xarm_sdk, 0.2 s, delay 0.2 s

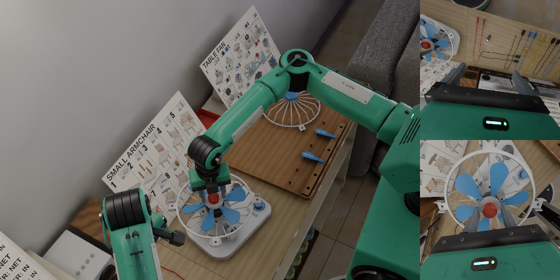R 573 21 213, 0 0 -100, -78 -63 0, 50. L 537 335 428, 0 0 -100, 0 100 0, 110. Base. Camera 140 598 1322, 37 -53 -76, -87 -47 -10
right.set_servo_cartesian([572.5, 21.1, 213.4, 179.8, 0.2, -51.2])
right.set_gripper_position(384)
left.set_servo_cartesian([537.0, 335.2, 427.9, -179.9, -0.1, -179.9])
left.set_gripper_position(850)
base.move(0.0, 0.0, 0.0)

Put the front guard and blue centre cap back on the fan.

right.set_servo_cartesian([572.5, 4.0, 256.9, 179.7, 0.2, -48.3])
right.set_gripper_position(453)
left.set_servo_cartesian([536.7, 335.5, 428.1, -179.9, -0.1, -180.0])
base.move(0.0, 0.1, 0.0)
